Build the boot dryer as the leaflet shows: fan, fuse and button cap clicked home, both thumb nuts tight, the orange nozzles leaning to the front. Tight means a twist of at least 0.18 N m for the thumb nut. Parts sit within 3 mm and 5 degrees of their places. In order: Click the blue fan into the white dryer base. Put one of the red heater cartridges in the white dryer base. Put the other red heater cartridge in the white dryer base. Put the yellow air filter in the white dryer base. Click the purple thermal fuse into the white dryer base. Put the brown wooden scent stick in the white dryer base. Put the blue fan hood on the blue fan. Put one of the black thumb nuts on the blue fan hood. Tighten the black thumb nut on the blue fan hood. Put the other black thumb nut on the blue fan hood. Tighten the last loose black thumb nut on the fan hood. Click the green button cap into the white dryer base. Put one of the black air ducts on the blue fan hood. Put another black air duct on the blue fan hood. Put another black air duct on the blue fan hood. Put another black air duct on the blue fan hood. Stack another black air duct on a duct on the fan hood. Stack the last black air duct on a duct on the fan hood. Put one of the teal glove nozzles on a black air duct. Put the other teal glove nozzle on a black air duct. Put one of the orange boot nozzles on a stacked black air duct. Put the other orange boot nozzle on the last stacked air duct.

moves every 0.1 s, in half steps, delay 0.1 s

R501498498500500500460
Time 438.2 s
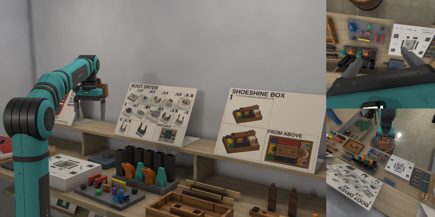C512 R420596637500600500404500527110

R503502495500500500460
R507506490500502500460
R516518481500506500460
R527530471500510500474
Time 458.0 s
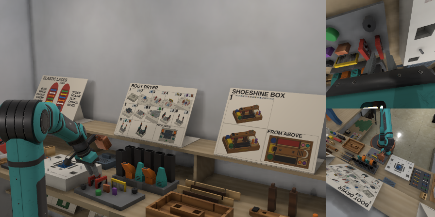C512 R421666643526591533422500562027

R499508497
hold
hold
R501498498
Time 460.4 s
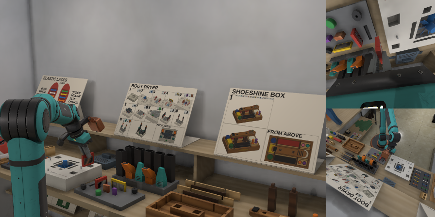C512 R406643655526591533421501561010

R401498575502496501500
R401498575
R401498575500496500500
R403498576499496502500
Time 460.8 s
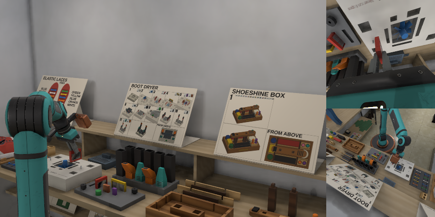C512 R391643667526591534420501560010

R404498575501496503500
R410502571501496503500
R419510560502496501500
R440524545
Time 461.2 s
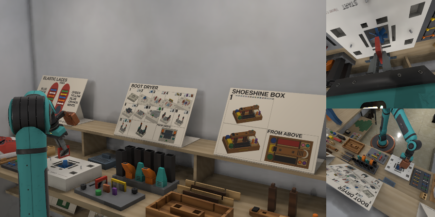C512 R374644680525591534418501558010

R461538528
R483536512
R497530503
R501514498
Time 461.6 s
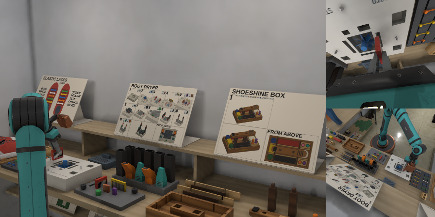C512 R367650686524591534418500557010

R501504498
hold
hold
hold
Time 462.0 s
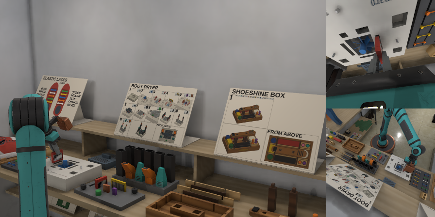C512 R367652686524591535418500557010

R501498498
R503502499
R502506501
R503508499
R501508498
R501510498
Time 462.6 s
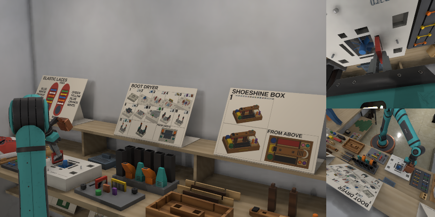C512 R367653686524591535418500557010

R501510498
R501510498
hold
hold
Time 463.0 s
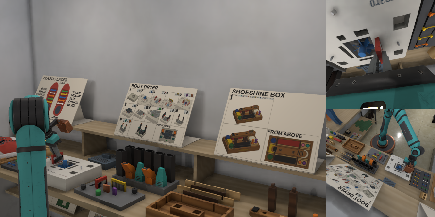C512 R367656686524591535418500557010

hold
R501502498
R503508499
R503516499
R501520498
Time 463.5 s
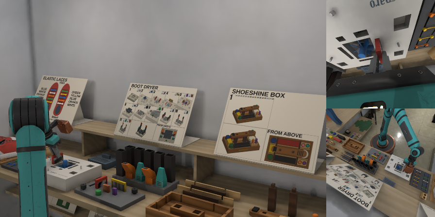C512 R367657686524591535418500557010

R501520498
R501516498
hold
hold
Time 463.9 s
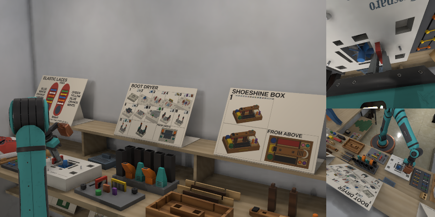C512 R367661686524591534418500557010

R502498496
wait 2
R501498498
R501500498
R501502498
R501504498
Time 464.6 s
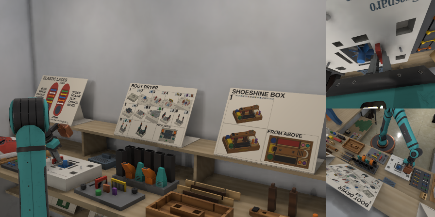C512 R367661686524591535418500557010

hold
hold
R501504498500500500515
hold
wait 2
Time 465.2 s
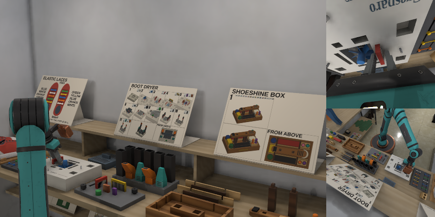C512 R367662686524591534418500557025

hold
hold
R501488498
R501478498
R503460497
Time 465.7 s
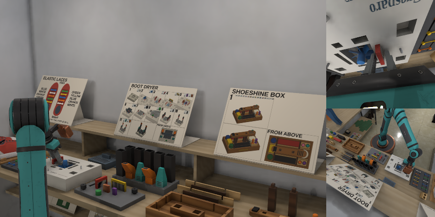C512 R367661686524591535418500557025

R509446491500500500505
R531442475
R556450455500502500497
R580468438
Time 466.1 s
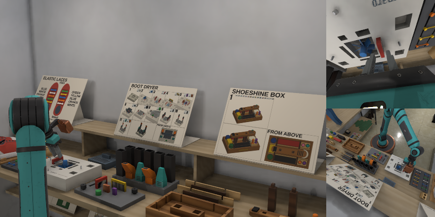C512 R370653684524591534418500557028

R591486427
R595496423500502500500
R598498422500504500500
R599498420
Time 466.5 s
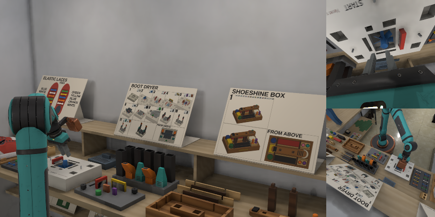C512 R386651672524591534419500558027

R597496419500504500500
R597496419
R596498421501504498500
R598498422
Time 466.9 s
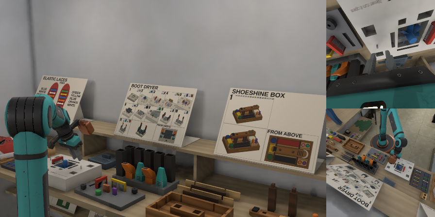C512 R405651656525591534420500560027

R596498421500504500500
R595498423498504499500
R589500427
R575512438
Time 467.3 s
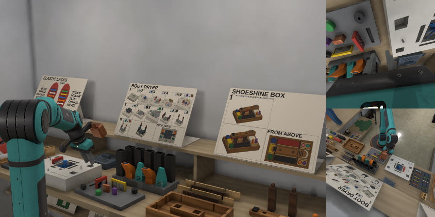C512 R420651645525591533421500561027

R558526450500502500500
R536544470
R520554485
R508560493
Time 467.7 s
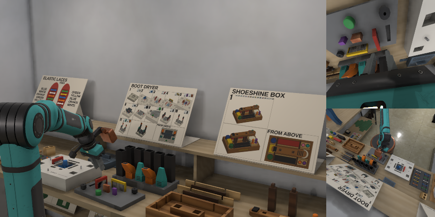C512 R429656637526591533421499562027

R502558496
R500546496
R499530497
R501516498
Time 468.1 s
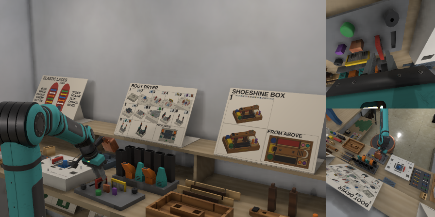C512 R430666636526591533421500562027

hold
hold
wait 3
R498498499
hold
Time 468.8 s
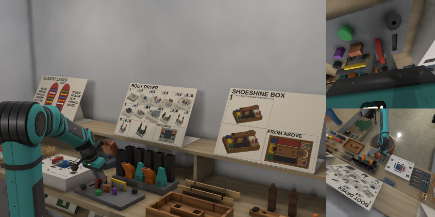C512 R430668636526591533421500562027

hold
hold
R499498497500500500472
hold
hold
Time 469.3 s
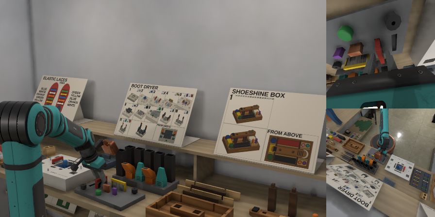C512 R430668636526591533421500562011

hold
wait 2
R500490500
R500482500
R499472497
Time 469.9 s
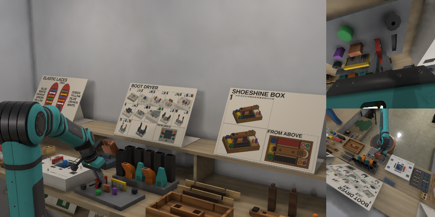C512 R430666637526591533421500562010

R499464497
R499454497
R500444500
R497428503
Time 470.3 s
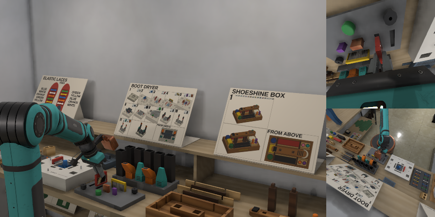C512 R430660636526591533422500562010

R490416508
R466418526
R443434546500498500500
R422462563500496500500
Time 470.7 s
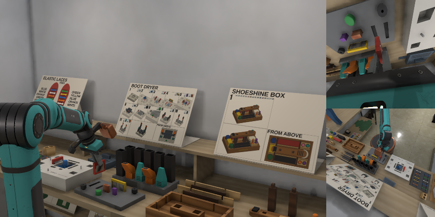C512 R425646640526591533421500562010

R416482571
R411496573500496500500
R410498575500496500500
R410498575502494501500
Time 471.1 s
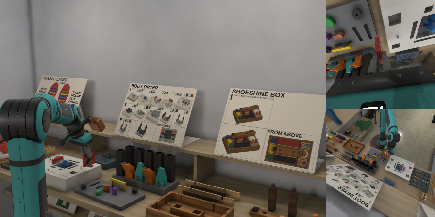C512 R410644654526591533420501560010

R411500573
R417504565502496501500
R427510559499496502500
R447522544
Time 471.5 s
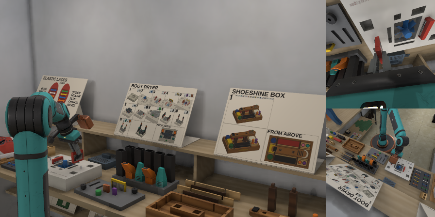C512 R395645666525591534418501558010

R467534529
R484532515502498501500
R494526504
R500512500
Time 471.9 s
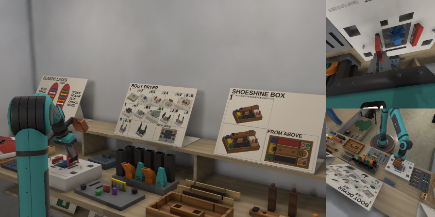C512 R390651670524591534418500557010

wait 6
R502496496
hold
hold
R503500497
R503504497500502500500
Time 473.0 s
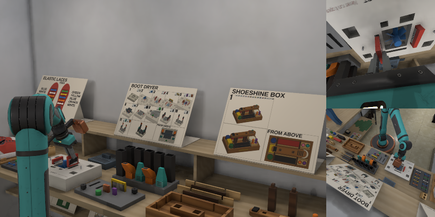C512 R390652670524591534418500557010

R503508497
R502508496
R502510496
R501510498
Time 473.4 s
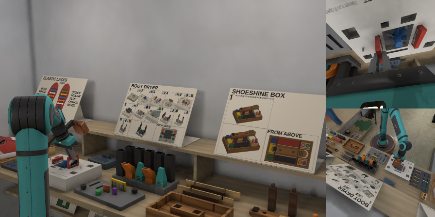C512 R391654670524591534418500557010

R503516499
R503522497
R502524496
R502524496
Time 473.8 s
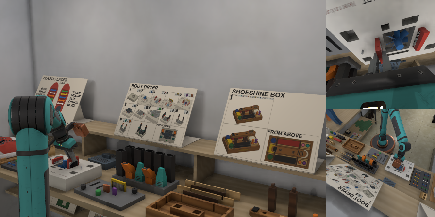C512 R391657670524591534418500557010

R502522496
R502520496
hold
hold
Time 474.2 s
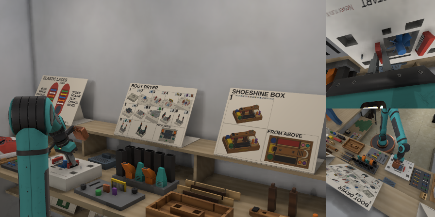C512 R390661670524591535418500557010

hold
R502502496500502500515
hold
hold
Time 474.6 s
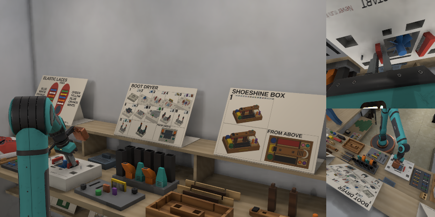C512 R391661670524591534418500557025

hold
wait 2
R503488499
R503478499
R503456497
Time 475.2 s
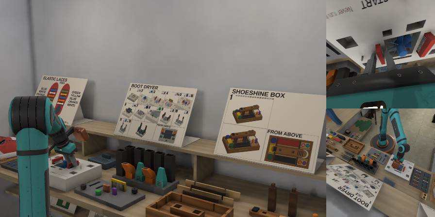C512 R391660670524591534418500558025

R508442493498498499500
R518440484496488498500
R531452477492476498500
R546470468489466499500
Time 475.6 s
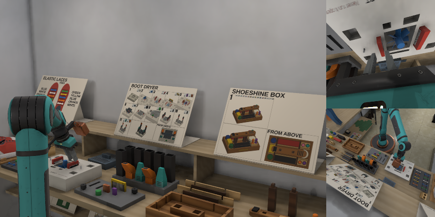C512 R392652669524591534416501554025

R554484463487462499500
R557494458487458499500
R558496456487458499500
R559498454487458499500
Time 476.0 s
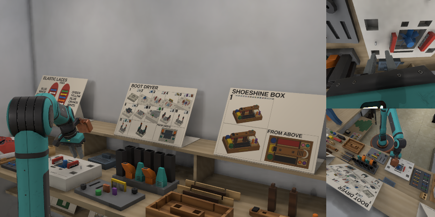C512 R401650662516593532406505533025

R560498455486458498500
R560498457486456498500
R560500457486456498500
R560500455487458499500
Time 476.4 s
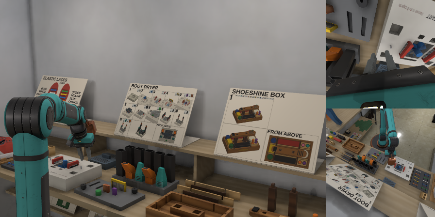C512 R412650655510596527401508506025

R560500455487458499500
R560498455486458498500
R560498455486458498500
R559498454486458498500
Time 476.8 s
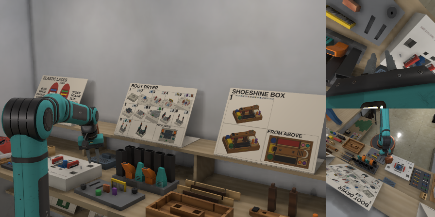C512 R422650647504598521403509479025

R560498455486458498500
R560496455486458498500
R560496455486458498500
R561496453486458498500
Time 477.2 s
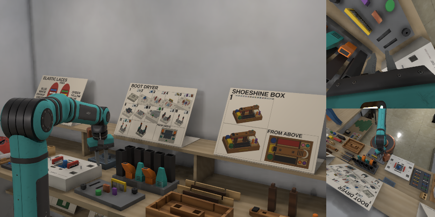C512 R433650640501599513411507454025

R561498453486458498500
R560500457486458498500
R555504462487460499500
R546514468490466498500
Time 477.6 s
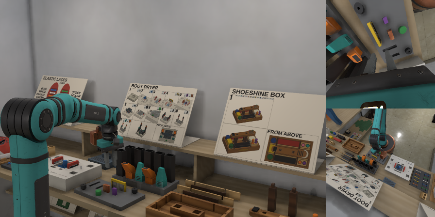C512 R444650632499600505427503432025

R534526474492474498500
R522542481495486497500
R512556488
R505564494
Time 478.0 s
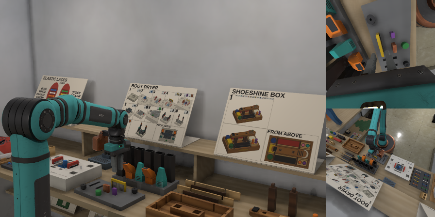C512 R450656628500600501437500422025

R502562496
R499550497
R499534497
R499516497
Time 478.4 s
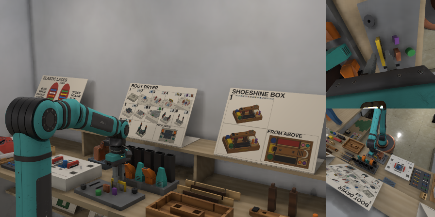C512 R450666628500600500437500422025

hold
hold
R498498499
hold
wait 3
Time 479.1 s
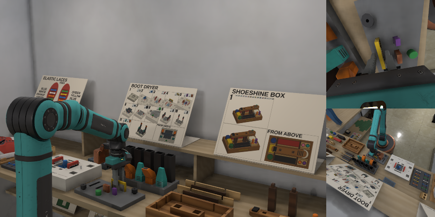C512 R450668628500600500437500422025

R498498499
hold
hold
R498498499500500500474
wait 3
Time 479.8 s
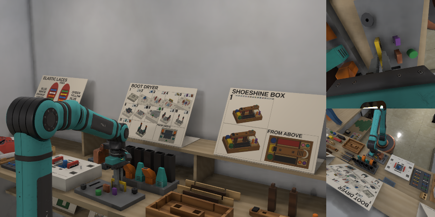C512 R450668628500600500437500422008

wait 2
R501490498
R501482498
R501470498
R499462497
R499452497
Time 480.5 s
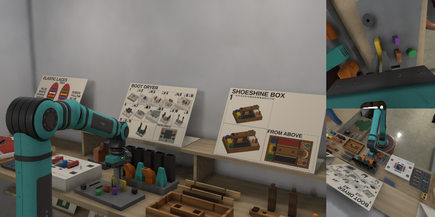C512 R450665628500600500437500422008

R498440499
R496420505
R486408511
R464416534500498500500
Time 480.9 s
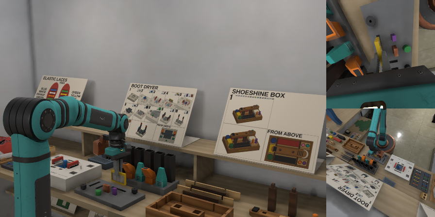C512 R450654628500600500437500422008

R439440556
R421470576
R413488583500498500500
R410496584500496500500
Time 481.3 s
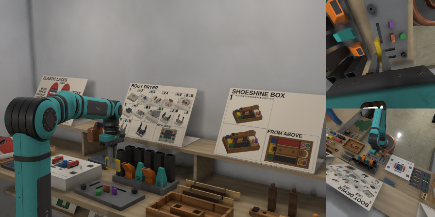C512 R439644638501600500438500422008

R409498583
R409498583501496503500
R409498583
R410498584501496503500
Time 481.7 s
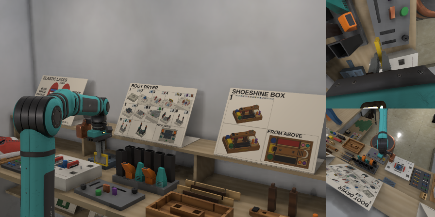C512 R424644653501600500440500420008

R410498584
R410498584
R410496584502498501500
R410496584502496501500
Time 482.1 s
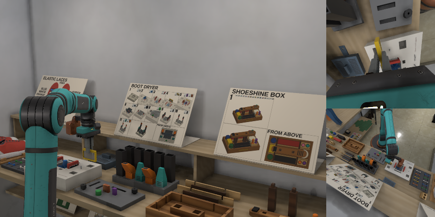C512 R408644668500600500441500419008

R413498583
R419504579
R428510570500498500500
R446524550
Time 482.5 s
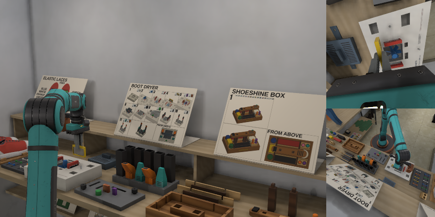C512 R391644685500600500442500418008

R466536531
R485536513
R496528505
R500516500
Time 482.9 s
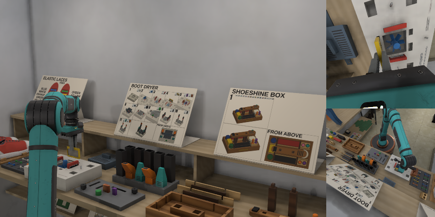C512 R386651689500600500443500418008

hold
hold
R502496496
hold
hold
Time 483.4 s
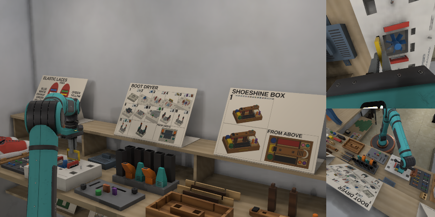C512 R386652689500600500443500418008

hold
R503496497
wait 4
R501502498
R501506498
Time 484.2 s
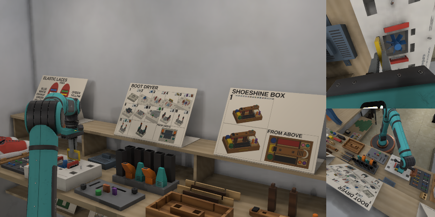C512 R386652689500600500443500418008

R501508498502498501500
R501510498
R501510498
R501512498
